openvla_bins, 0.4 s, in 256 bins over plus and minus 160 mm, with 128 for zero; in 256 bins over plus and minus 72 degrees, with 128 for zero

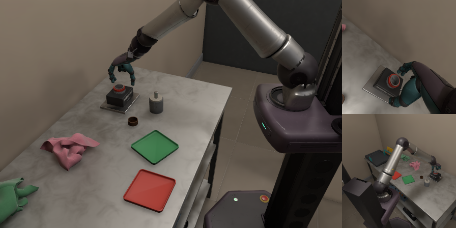R -199 -138 1238, -1 79 62, -94 -21 26, 71, tips 15 3 124, 24 89 126, 7 90 125, -10 41 64, -22 40 57. Base. Camera 766, 2 -79 -61

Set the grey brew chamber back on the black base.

193 137 109 128 110 115 189 128 128 128 128 128 128 128 128 128 128 128 129 128 128 129 128 128 128
